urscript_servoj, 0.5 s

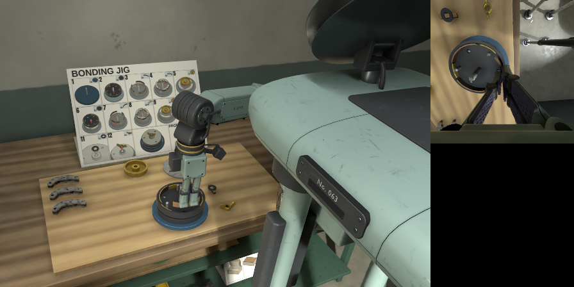R joints 29 96 -64 141 -66 101 -152, 429 184 101, 0 0 -100, -100 5 0, 2. Torso joints 613. Base. Camera -271 462 726, 77 -37 -52, -39 -92 8
servoj([0.5073, 1.6688, -1.1207, 2.4645, -1.1481, 1.7663, -2.6447])
rq_move(252)
set_torso([0.613])
set_base([0.000, 0.000, 0.0000])

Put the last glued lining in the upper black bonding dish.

servoj([0.5147, 1.6518, -1.1396, 2.4780, -1.1726, 1.7623, -2.6626])
rq_move(255)
